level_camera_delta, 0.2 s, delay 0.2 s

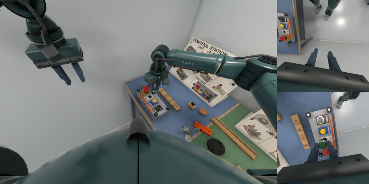R 89 426 378, 0 100 -1, -87 0 -49, 28. L -216 238 256, 0 100 0, -94 -1 -34, 33. Base. Head 0 50. Camera 1432, 0 77 64, 100 0 0

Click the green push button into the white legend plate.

R483541513501500500472 L500500500 B500500500 E499500
